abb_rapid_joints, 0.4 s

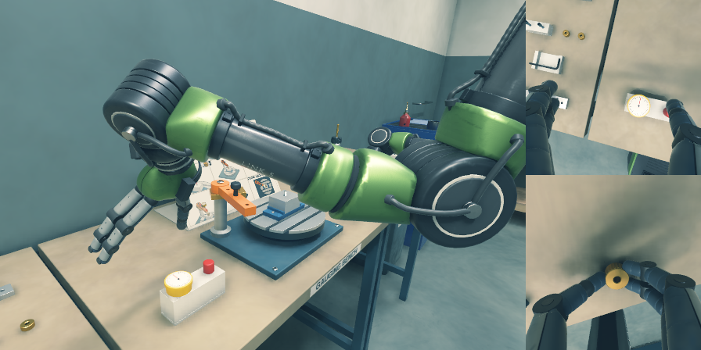R joints -1 8 79 37 -83 95, 520 -155 17, -1 -5 -100, -13 -99 5, 18, tips 0 -16 142, 12 19 145, -12 19 145. L joints 45 15 96 41 -106 63, 510 535 181, 37 23 -90, 26 -96 -13, 126, tips 0 75 145, 12 -74 147, -12 -74 147. Torso joints 801. Base. Camera 72 688 427, 70 -64 -31, -66 -75 3
T_ROB_R: MoveAbsJ [-0.9,8.2,79.1,36.9,-82.9,95.3], vmax, fine, tool0;
T_ROB_R: g_MoveTo 17.9;
T_ROB_R: Set_thumb [0.0,-15.7,141.9];
T_ROB_R: Set_index [11.5,19.1,144.6];
T_ROB_R: Set_middle [-11.5,19.4,144.7];
T_ROB_L: MoveAbsJ [45.3,14.5,95.8,40.9,-105.5,62.6], vmax, fine, tool0;
T_ROB_L: g_MoveTo 126.1;
T_ROB_L: Set_thumb [0.0,75.2,145.4];
T_ROB_L: Set_index [11.5,-74.1,146.5];
T_ROB_L: Set_middle [-11.5,-74.1,146.5];
Set_torso [801.3];
Set_base [0.0,0.0,0.0];

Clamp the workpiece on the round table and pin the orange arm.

T_ROB_R: MoveAbsJ [-3.0,8.8,86.6,36.5,-89.2,100.2], vmax, fine, tool0;
T_ROB_R: g_MoveTo 2.9;
T_ROB_R: Set_thumb [0.0,-0.7,135.9];
T_ROB_R: Set_index [11.5,5.1,140.6];
T_ROB_R: Set_middle [-11.5,3.4,139.8];
T_ROB_L: MoveAbsJ [45.3,14.5,95.8,40.8,-105.5,62.6], vmax, fine, tool0;
Set_base [-0.2,0.0,0.0];
